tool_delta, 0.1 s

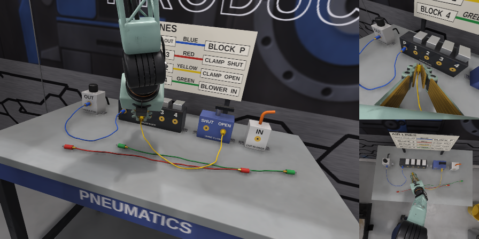R -115 293 713, -12 65 75, 99 2 15, 13. Camera 1241, 4 38 92, 99 -11 0

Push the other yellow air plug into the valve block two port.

R503500515484500512487
